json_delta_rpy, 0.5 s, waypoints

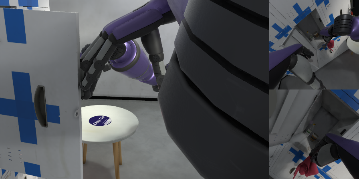R 956 -201 660, 33 3 -94, 94 6 33, 0, tips 25 70 218, 40 91 221, 7 89 219, -22 88 213, -48 91 191. L 663 3 815, 0 0 -100, -100 0 0, 168, tips 26 18 216, 37 -182 218, 7 -183 219, -22 -184 213, -49 -181 180. Camera 681 562 1010, -6 -94 -33, -100 5 6

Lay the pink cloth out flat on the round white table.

{"right": {"position": {"x": -29.1, "y": -14.4, "z": 4.0}, "rotation": {"roll": -0.7, "pitch": 2.5, "yaw": 0.1}, "thumb": {"thumb_x": 5.7, "thumb_y": 37.6, "thumb_z": -15.1}, "index": {"index_x": -4.8, "index_y": -23.3, "index_z": -9.3}, "middle": {"middle_x": 1.3, "middle_y": -9.7, "middle_z": -4.1}, "ring": {"ring_x": 0.0, "ring_y": 0.1, "ring_z": 0.0}}, "left": {"position": {"x": -0.2, "y": 0.0, "z": 0.4}, "rotation": {"roll": 0.1, "pitch": -0.2, "yaw": 0.1}, "little": {"little_x": 0.0, "little_y": -0.1, "little_z": 0.0}}}
